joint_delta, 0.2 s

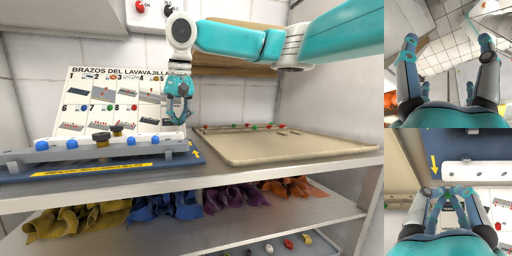R joints 86 61 -66 108 81 -93 43, 500 -239 82, 27 -10 -96, 90 38 21, 11, tips 0 -13 123, 12 0 123, 0 12 123, -13 0 123. L joints 81 101 -55 136 -64 92 -32, 296 341 126, 0 0 -100, 0 -100 0, 126, tips 0 73 123, 73 0 123, 0 -73 123, -73 0 123. Torso joints 370. Base. Head -34 12. Camera 155 -53 135, 81 -55 -20, -56 -83 0

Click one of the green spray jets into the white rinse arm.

R520417506393568468475489t500510495i486500493m500485492r515500492 L500499500500501500501500 B500500500
